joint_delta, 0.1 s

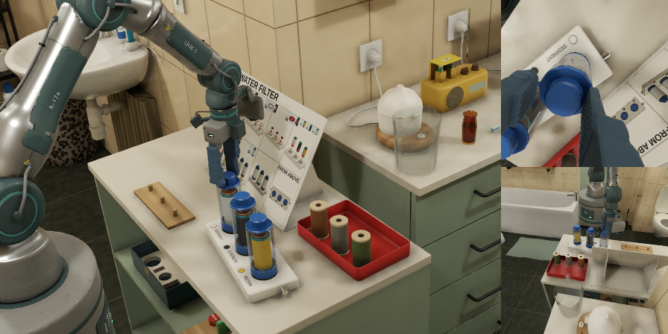R joints -38 38 100 0 42 79, 475 344 963, 0 -1 -100, 65 76 -1, 48. Torso joints 245. Base. Camera 394 -1164 1838, 7 86 -50, 99 -14 -10

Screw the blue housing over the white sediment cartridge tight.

R488494510496495204500
